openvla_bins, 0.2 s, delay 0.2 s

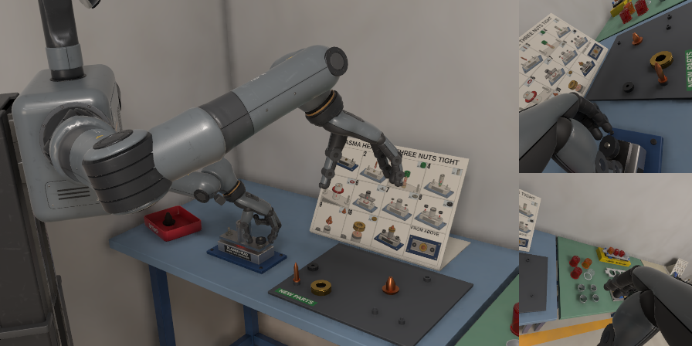R 171 8 1114, 6 93 36, 98 -12 13, 96, tips 17 -13 122, 29 106 123, 6 107 125, -18 107 121. L 2 177 1753, 6 93 35, -100 8 -5, 40, tips 16 -18 123, 26 -75 125, 6 -75 124, -13 -40 67. Camera 853, -7 -93 -35

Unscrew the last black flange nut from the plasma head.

128 128 128 128 128 128 255 128 128 128 128 128 128 128 128 128 128 128 128 128 128 128 128 128 128 49 128 121 128 127 135 128 128 136 128 128 128 128
